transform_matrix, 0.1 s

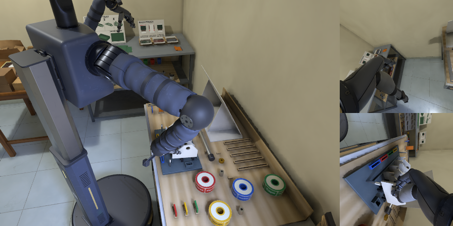R 245 -366 102, 55 -37 -75, 48 87 -7, 0, tips 17 40 124, 23 55 126, 4 53 125, -13 51 121, -27 51 110. L 528 295 481, 0 0 -100, -100 0 0, 96, tips 15 12 123, 21 -106 124, 4 -106 125, -13 -107 122, -28 -104 102. Base. Camera -305 -808 891, 58 53 -62, 67 -75 -1
right matrix: -0.682 0.484 0.548 0.245 0.326 0.872 -0.366 -0.366 -0.655 -0.071 -0.753 0.102; gripper: 0.000; thumb: 0.017 0.040 0.124; index: 0.023 0.055 0.126; middle: 0.004 0.053 0.125; ring: -0.013 0.051 0.121; little: -0.027 0.051 0.110
left matrix: 0.000 -1.000 -0.001 0.528 -1.000 0.000 0.000 0.295 0.000 0.001 -1.000 0.481; gripper: 0.096; thumb: 0.015 0.012 0.123; index: 0.021 -0.106 0.124; middle: 0.004 -0.106 0.125; ring: -0.013 -0.107 0.122; little: -0.028 -0.104 0.102
base: 0.000 0.000 0.000

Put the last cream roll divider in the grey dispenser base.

right matrix: -0.675 0.455 0.581 0.244 0.295 0.888 -0.353 -0.366 -0.676 -0.067 -0.734 0.100; thumb: 0.013 0.069 0.108; index: 0.019 0.036 0.117; middle: 0.004 0.046 0.121; ring: -0.012 0.045 0.118
